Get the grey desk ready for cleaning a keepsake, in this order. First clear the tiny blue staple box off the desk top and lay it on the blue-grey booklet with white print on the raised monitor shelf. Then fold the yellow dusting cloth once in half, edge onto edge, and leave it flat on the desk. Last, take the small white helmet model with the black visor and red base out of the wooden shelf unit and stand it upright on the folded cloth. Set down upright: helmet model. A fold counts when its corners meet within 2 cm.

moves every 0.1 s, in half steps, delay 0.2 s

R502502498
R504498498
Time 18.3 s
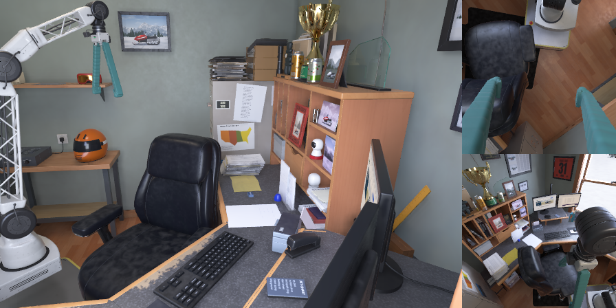C518 R330551658500600500420500560190e258511574

R504486498e496482504
R504470498e494464502
R502456498e494454504
R502448500e499456508
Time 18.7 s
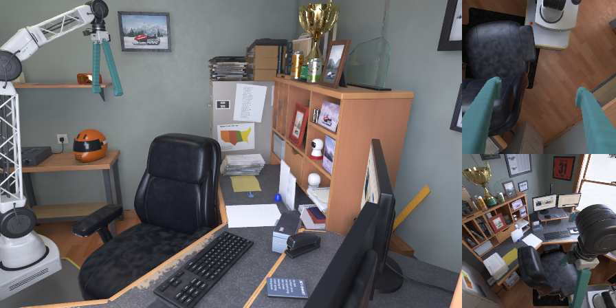C518 R330545658500600500420500560190e258508574

R502450500e497458508
R504460500e496458504
R504462498e494458504
R504462498e494458504
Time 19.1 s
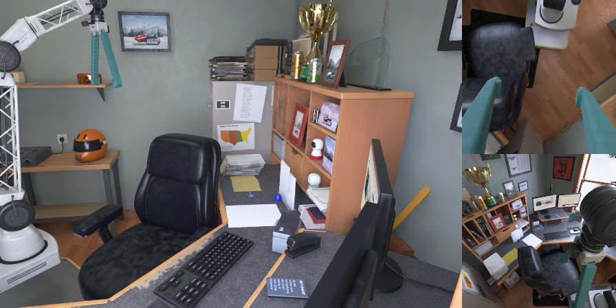C518 R330536658500600500420500560190e259498575

R502462498e492458501
R502472498e488456497
R504486498e488468497
hold
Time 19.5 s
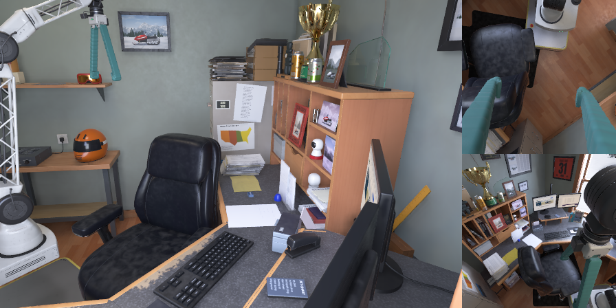C518 R330528658500600500420500560190e258490575

hold
hold
hold
hold
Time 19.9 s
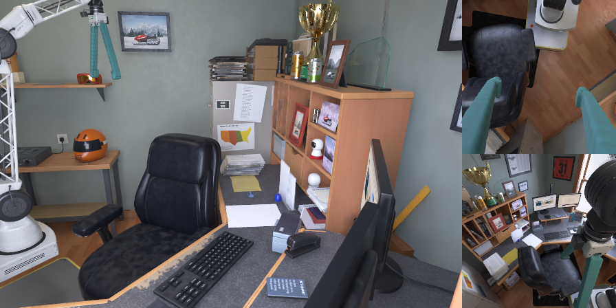C518 R330528658500600500420500560190e258488574

R528510496502496498460
R559518494504494498460
R587524490506492496460
R603530491506490494460
R609530488507488492460
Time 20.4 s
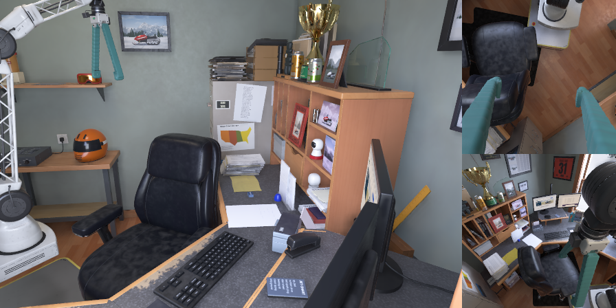C518 R341531657501600503418499557181e261488575

R611534490507488492460
R611534488507488492460
R611532490509488493460
R611532490509488493460
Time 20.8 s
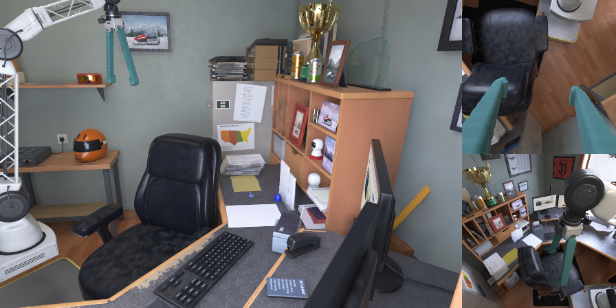C518 R360536655503600508414499551150e269489576

R611534490507488490463
R611534490507488490500
R611534490507488492500
R611536490509488493500
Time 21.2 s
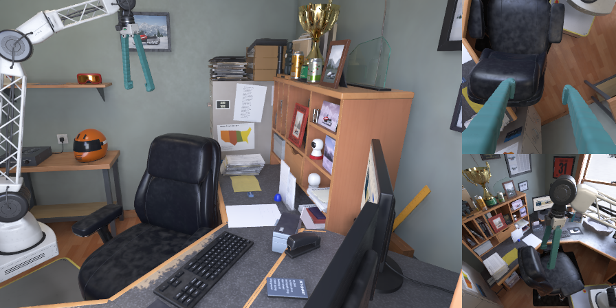C518 R385543652506599516409499542110e280491578

R609540490509488493500
R607542489508488495500
R607546491506490494500
R607548491506490494500
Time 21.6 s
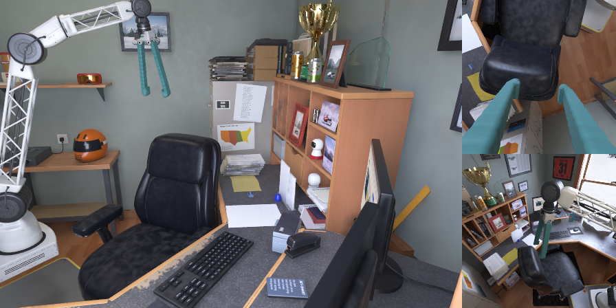C518 R405549650506597522406499534100e294495579

R601548489508488495500
R603552489508490495500
R601554489508490495500
R599558491508490495500
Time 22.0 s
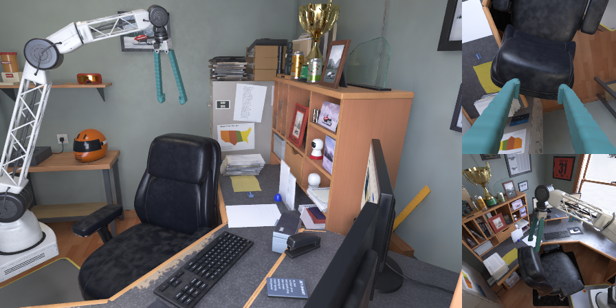C518 R429560647506596529403499525100e310501579

R599562493508490497500
R597562493508490497500
R597568495508490497500
R593570494508490497500
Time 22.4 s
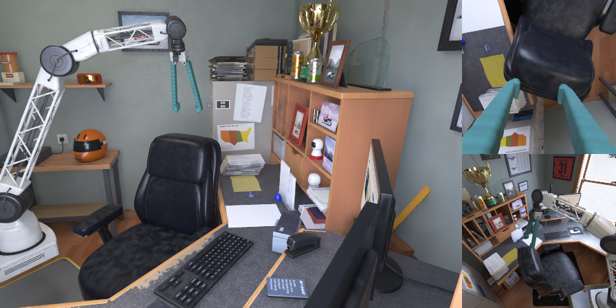C518 R447570645505594534402499518100e327509578

R590574496506492496500
R586574498506492496500
R582576504506492496500
R580580506506490496500
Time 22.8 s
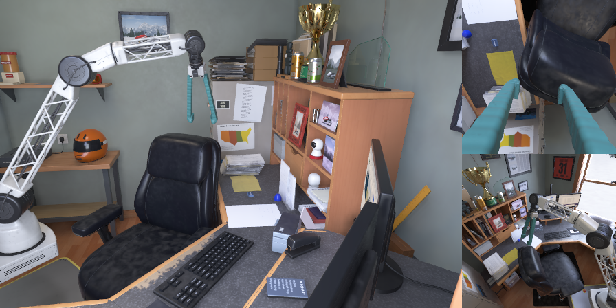C518 R467585642503592539401499510100e344519578

R582582496508492499500
R581586492508492499500
R579588493508492499500
R575588493506492498500
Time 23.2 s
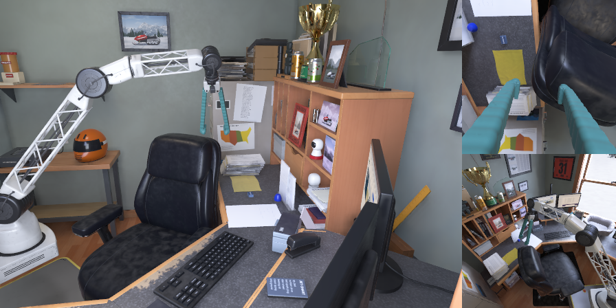C518 R483601642501590544400499503100e361533577

R575590493506494498500
R571592495506494498500
R569596495506494498500
R567598495506494498500
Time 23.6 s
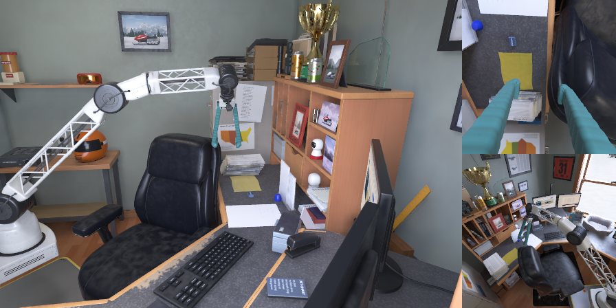C518 R498619640498588548400499497100e378549575

R563596494506494498500
R560598496506494500500
R558600496506494500500
R556604498506494500500
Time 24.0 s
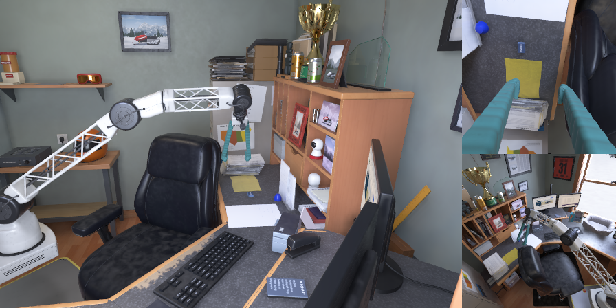C518 R511638638496586551400500492100e392569573

R552600498506496498500
R550598497506496498500
R546588495506496500500
R540574497504496500500
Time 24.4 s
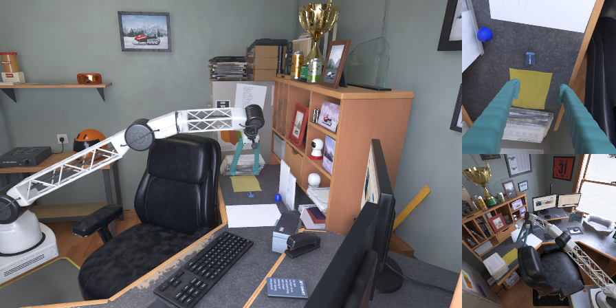C518 R523661637493584554401500487100e405592572

R530556500
R518526501
R510516503
hold
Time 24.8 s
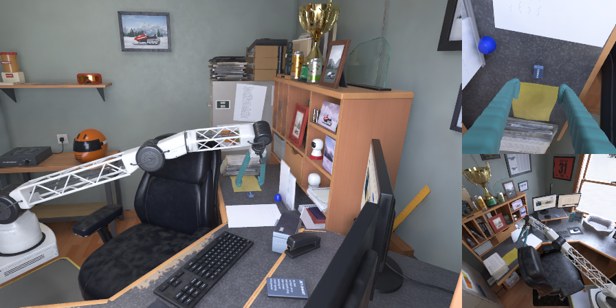C518 R529672637492583555401500486100e412612571

hold
hold
R504524506500500500460
R505546512500500500460
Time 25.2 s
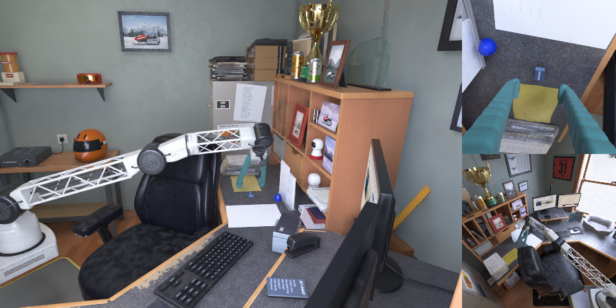C518 R529673637492583555401500486100e413612571

R505552512500500500460
R507548509
R506540504500502500460
R504536502498502500460
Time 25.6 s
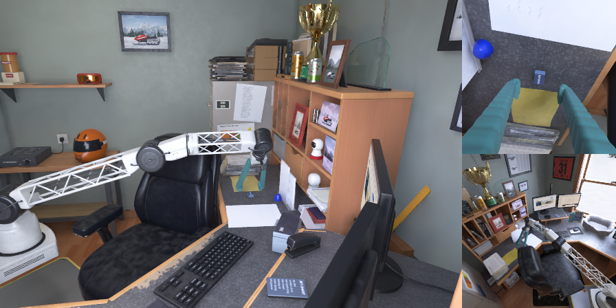C518 R529681639492583556401500485091e411609571

R504522500498500500468
hold
hold
R502502502500500500469
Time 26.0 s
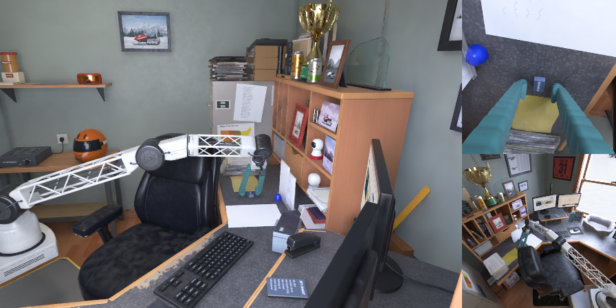C518 R529686639492583556401500486055e411608572

hold
hold
hold
hold
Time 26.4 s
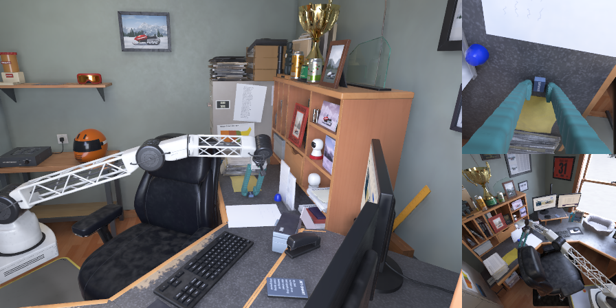C518 R529686639492583556401500486027e411608572

hold
R502504500500500500492
hold
hold
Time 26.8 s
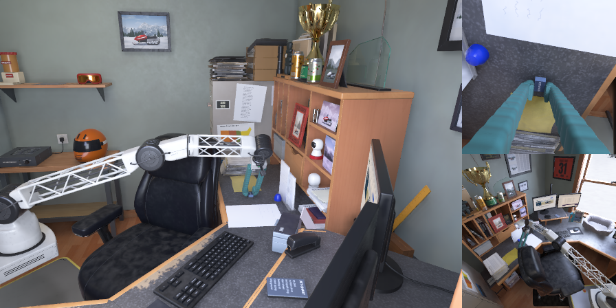C518 R529686639492583556401500486026e411608572

hold
hold
hold
R504478500
R502450494500502500500
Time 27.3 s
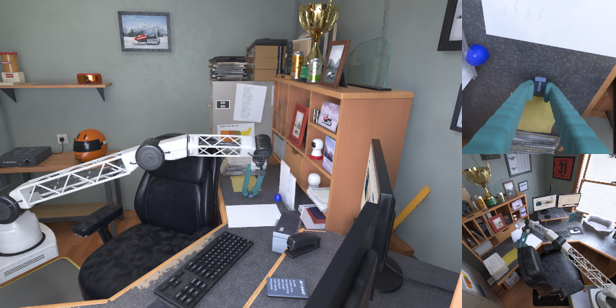C518 R529686639492583556401500486026e411607572

R502430476500510500500
R501426458500516500500
R500438440500522500500
R501462432498524500500
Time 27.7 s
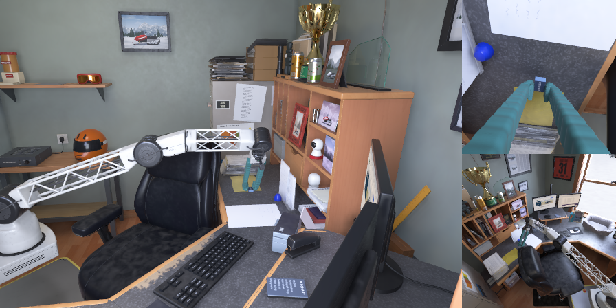C518 R529671632496582557400500494026e407597568

R499474424498526500500
R498476414498532500500
R497472400496536500500
R495470393496538500500
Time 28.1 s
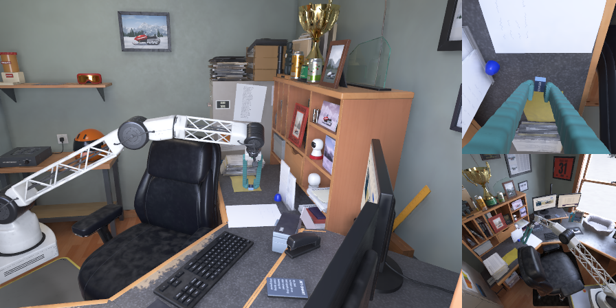C518 R529665615508581558401499515026e395573559

R495474393496538502500
R495474395496538502500
R497474396496536502500
R497472394496536502500
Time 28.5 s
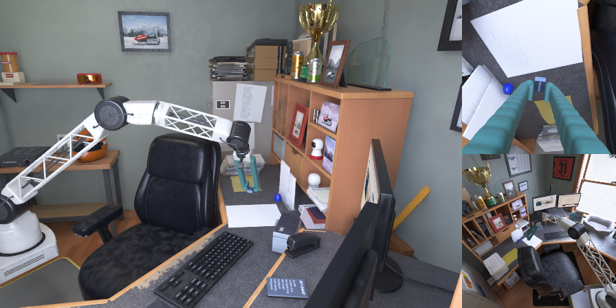C518 R527659595522581555408499538026e380551549

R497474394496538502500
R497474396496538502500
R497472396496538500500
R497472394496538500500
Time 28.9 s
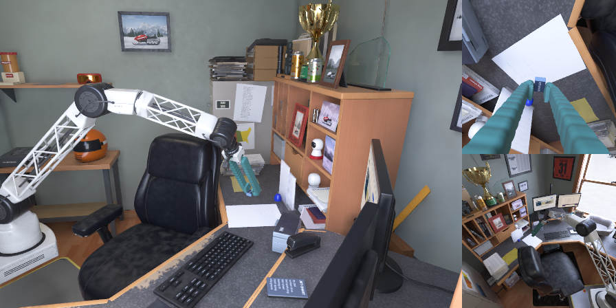C518 R527653573535581547421499561026e367538542

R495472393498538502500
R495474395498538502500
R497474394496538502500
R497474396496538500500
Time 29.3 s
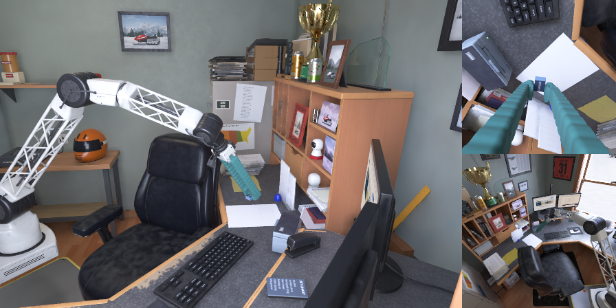C518 R525646550546581536441499580018e356529537

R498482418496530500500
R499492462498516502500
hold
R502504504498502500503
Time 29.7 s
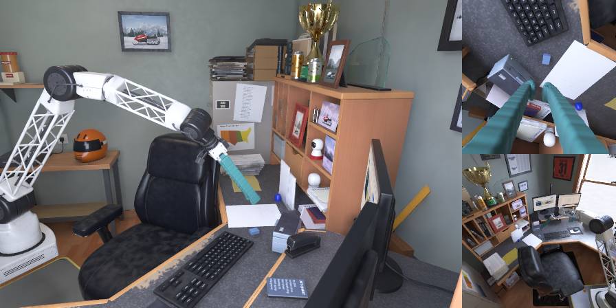C518 R525642533552581525458499591018e349524535

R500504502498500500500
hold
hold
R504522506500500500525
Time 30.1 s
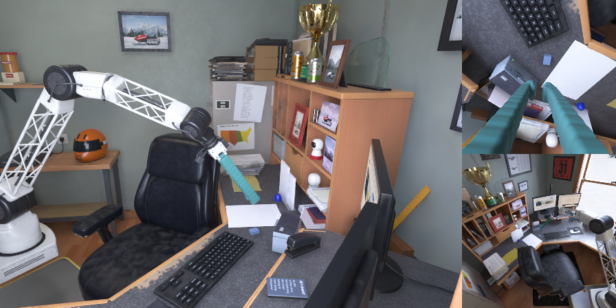C518 R525642534552582525458499591021e349524536

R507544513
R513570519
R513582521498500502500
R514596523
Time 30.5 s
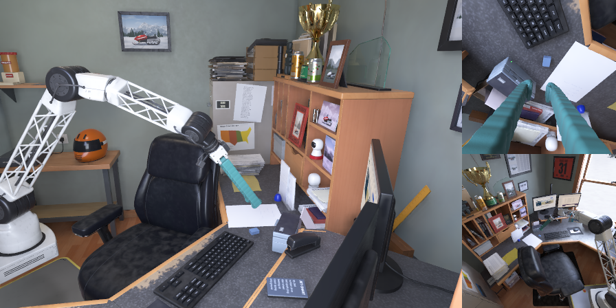C518 R526652536552582525458499591046e352526536

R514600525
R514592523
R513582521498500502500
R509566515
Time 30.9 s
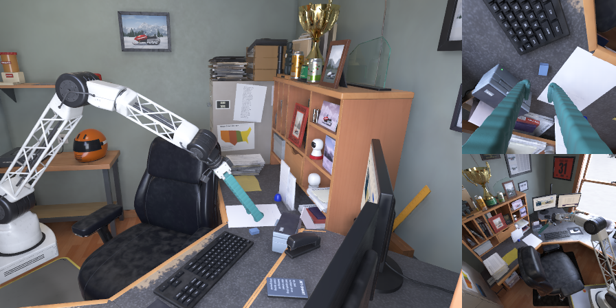C518 R528669540552582524458500591046e360532538

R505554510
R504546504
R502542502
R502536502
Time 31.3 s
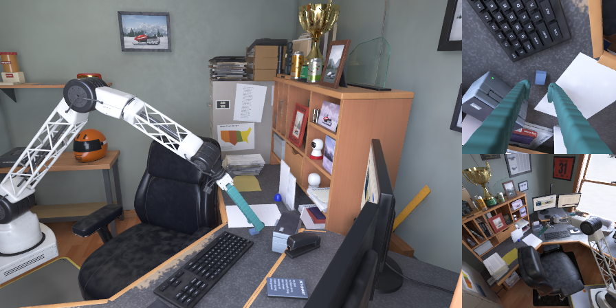C518 R530680542551583523458500591046e364536538

R500532500
R500522500
hold
hold
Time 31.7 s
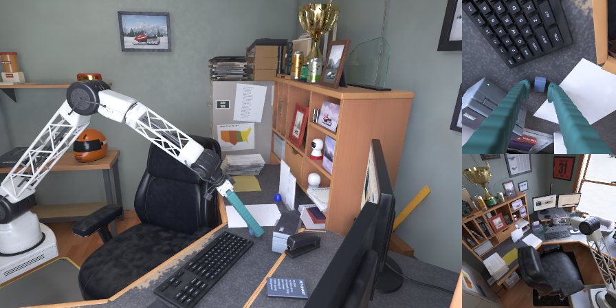C518 R530686542551583523458500591046e366538538

R502504502500502500474
hold
hold
hold
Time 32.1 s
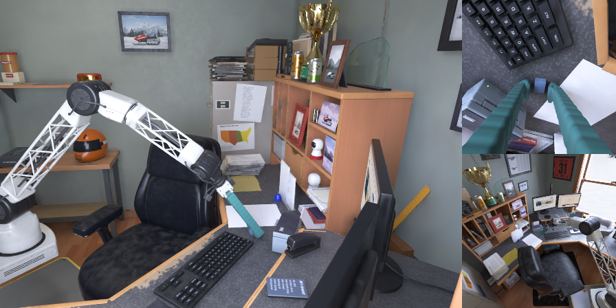C518 R530686543551583523459500591045e366538538

hold
hold
hold
hold
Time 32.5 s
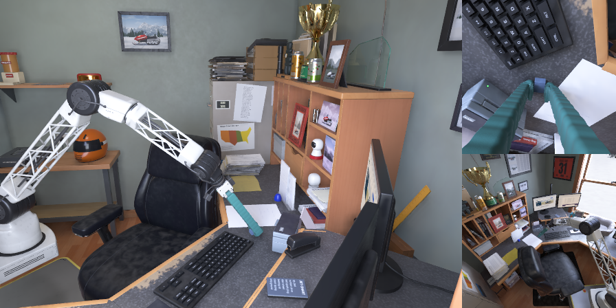C518 R530686543551583523459500591027e366538538

R502504502500500500492
hold
hold
R500504500
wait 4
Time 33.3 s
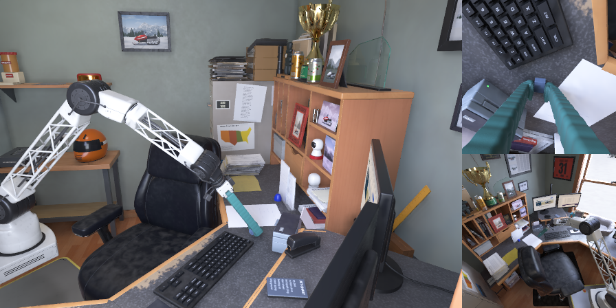C518 R530686542551583523459500591026e366538538

R502504502
R504506502
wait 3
R502478502
R502448500
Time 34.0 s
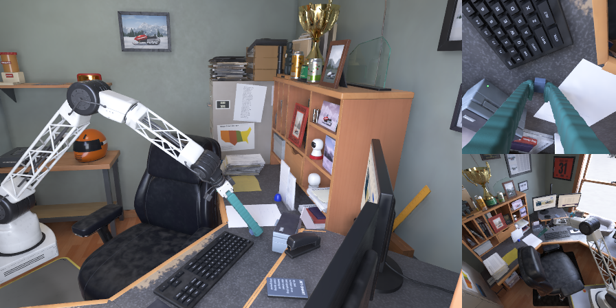C518 R530686543551583523459500591026e366538538

R499416490500502502500
R498406476500506502500
R497402456500512500500
R496410440500518498500
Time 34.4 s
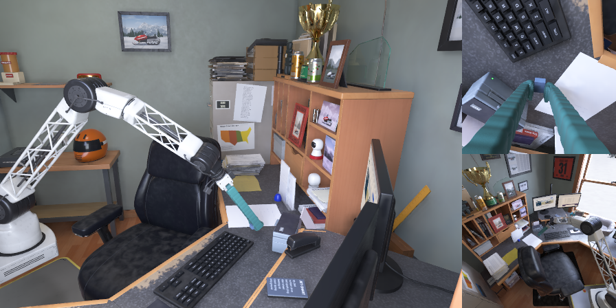C518 R530671540551583522461500592026e361533538

R497422426500522498500
R494430415498524500500
R494438409498526500500
R494438407498528498500
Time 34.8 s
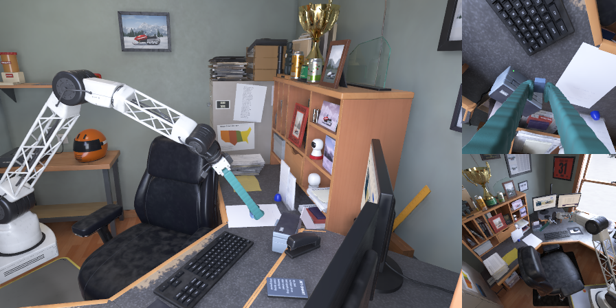C518 R529655527554582516472499596026e353526536

R494444407498530498500
R493446403498530500500
R493452399498530500500
R495456399498530500500
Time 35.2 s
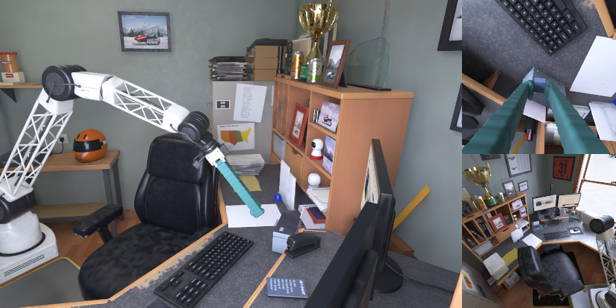C518 R527642507557582505492499600026e347522533

R493458397498532498500
R493460395496532498500
R493464399496530498500
R494470407496528500500
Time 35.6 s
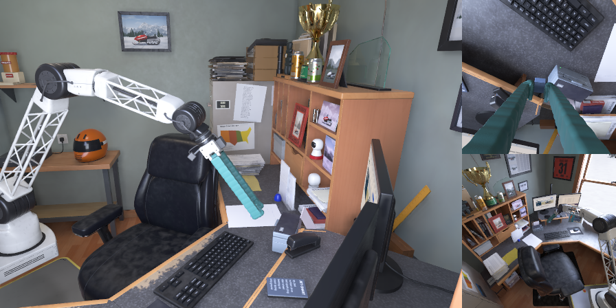C518 R525631485557582493513499599026e345521529

R495476425498524500500
R497486450498516500500
R498496476496508500500
hold
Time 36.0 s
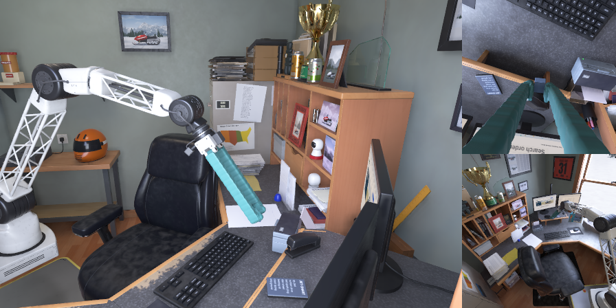C518 R523625466555581483531499595026e345523526

R502504502498502500500
R502504502
hold
R507506490
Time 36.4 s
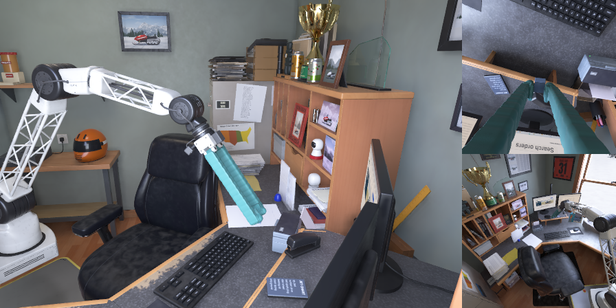C518 R523624465555581480533500594026e345522526

R514510469500502500500
R524518442502504500500
R532522420500506500500
R537524404500506500500
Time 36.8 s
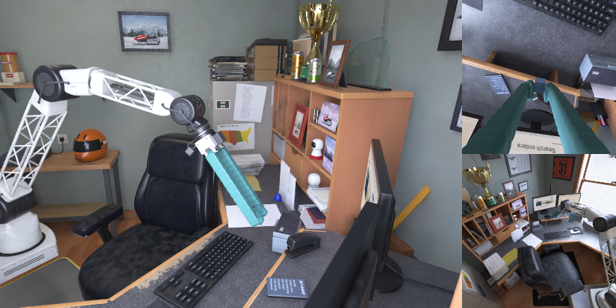C518 R525625461555581480534500594026e349526523

R539526398498506500500
R539524394498508500500
R541526397498508498500
R539526402498508498500
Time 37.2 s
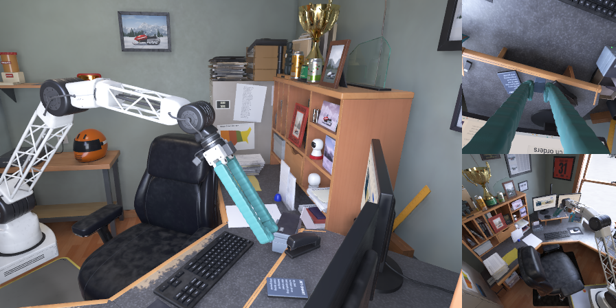C518 R533630438552583479538500592026e361540511

R534528416498506498500
R524532438498506498500
R517534459
R511534479
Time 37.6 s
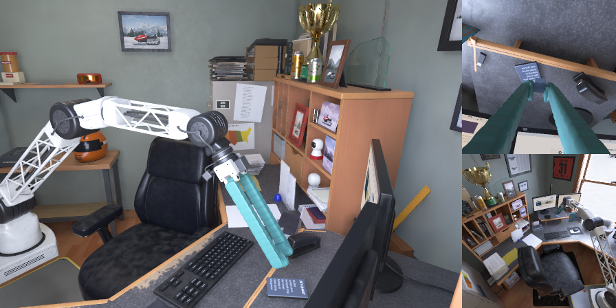C518 R539636420550583477542499591026e371556500

R507536488
R504538494
R502534498
R500526500
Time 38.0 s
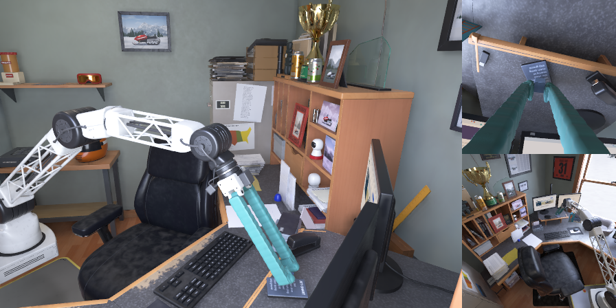C518 R541643416551583476543499590026e372558498

R500514502500500502500
R500504502
hold
hold
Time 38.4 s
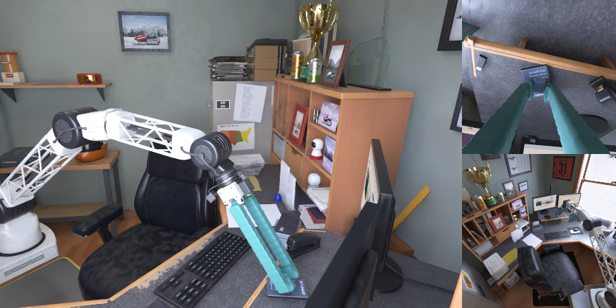C518 R541646416551583476543500590026e372559498

R502504500500500500517
hold
hold
hold
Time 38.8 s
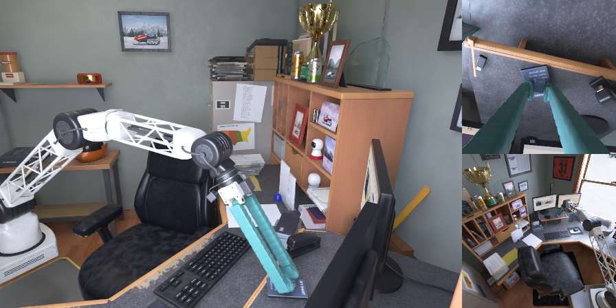C518 R541646416551583476543500590026e373559498

hold
hold
hold
hold
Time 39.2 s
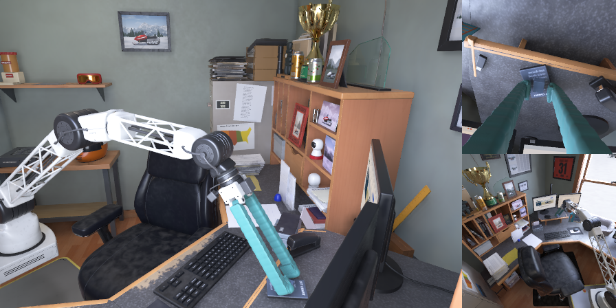C518 R541646416550583476543500590043e373559498

R496476506498500498500
R487448509498500496500
R479414517498500496500
R478410527498500496487
R480424557498498498500
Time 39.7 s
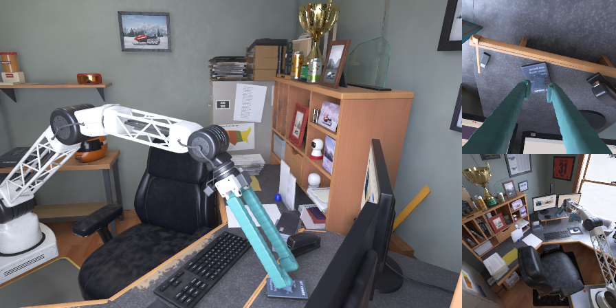C518 R538634418553581475543500590043e368552500

R484448587500496500500
R491484606502494504500
R494508610504492506500
R498518614504492506500
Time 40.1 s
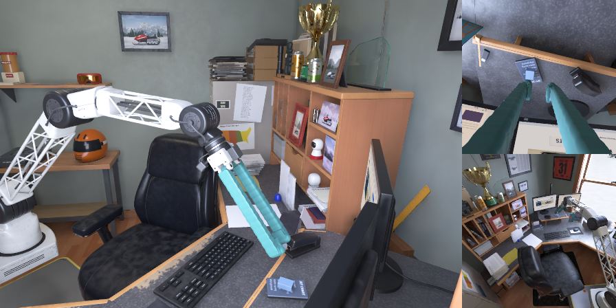C518 R535625433554581476541500591030e361541510

R496520612504492506500
R496518614503492508500
R498520612503494508500
R498518614504494506500
